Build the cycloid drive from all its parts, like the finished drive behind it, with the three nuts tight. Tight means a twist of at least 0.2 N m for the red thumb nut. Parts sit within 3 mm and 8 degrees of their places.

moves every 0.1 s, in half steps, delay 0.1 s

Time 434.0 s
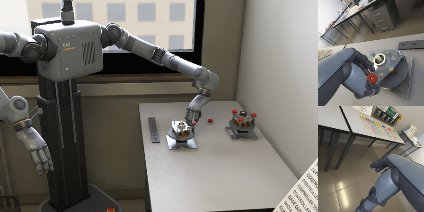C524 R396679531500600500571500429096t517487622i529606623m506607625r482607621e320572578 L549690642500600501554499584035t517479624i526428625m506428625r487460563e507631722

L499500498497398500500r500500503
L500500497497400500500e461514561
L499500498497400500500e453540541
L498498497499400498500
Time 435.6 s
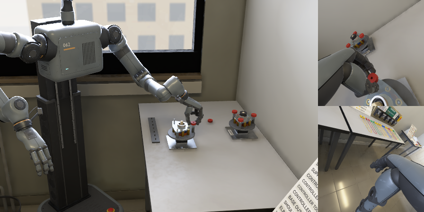C524 R396680531500600500571500429096t517487622i529606623m506607625r482607621e319572578 L549690642500600499404500471023t516475624i525435625m506436625r487460566e483659714

L498500501500506500500t501489497i500506498r500500497
L498498501500526500500t501490498m500504499r500500497
L500498500500550500500i499507498r500500497
L501498502500574500500r500500497e511474573
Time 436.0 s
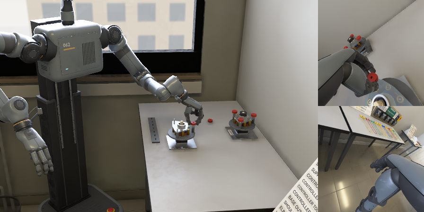C524 R396680531500600500571500429096t517487622i529606623m506607625r482607621e319572578 L549690642500600499401500484021t516472623i525435625m506435624r487460563e483658717

L500500503500592500500t501489497r500500497
L498500501498598501500t501488497i499507498m500504498r500500497
L498500501498600501500t501487497i499508498
L498500501498600501500m500505498r500499498
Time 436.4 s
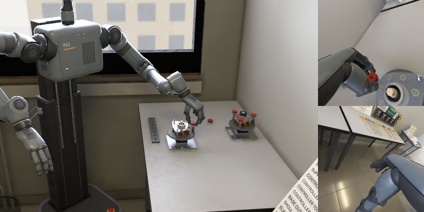C524 R396679531500600500571500429096t517487622i529606623m506607625r482607621e319572578 L549690642499600500413499549020t517472623i525435625m506436624r487460559e486651733

L498498504498600501500r500499498
L500500503498598501500
L500500503500596503500
L501500504500598503500i499509498r500499499
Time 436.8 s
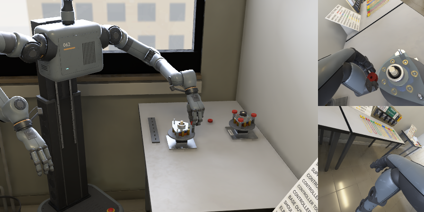C524 R396679531500600500571500429096t517487622i529606623m506607625r482607621e319572578 L549690642500600501468499595020t516471623i525435625m506435624r487459557e495637741

L500500503500600503500
L500498503498600501500
L500500503500602503500
L500500503501602502500
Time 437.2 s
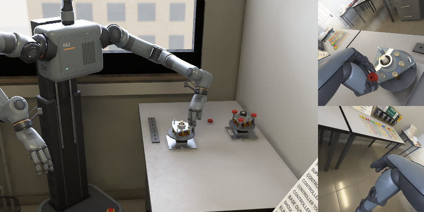C524 R396680531500600500571500429096t517487622i529606623m506607625r482607621e319572578 L549690642500600500540500592020t516471623i525434625m506435624r487458557e503631732

L500498500500600500500
L500500500500600500500
L501498502502598499500
L501498502503584500500
